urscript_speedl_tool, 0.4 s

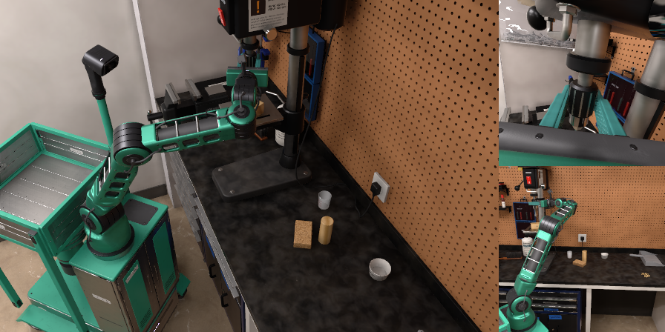R -2 766 1381, 7 9 99, 100 0 -7, 42. Camera 1329, -1 68 74, 100 1 0

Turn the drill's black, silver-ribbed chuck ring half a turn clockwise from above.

speedl(in_tool([0.002, 0.004, 0.000, -0.34, 0.01, 0.03]), a=5)
rq_move(192)
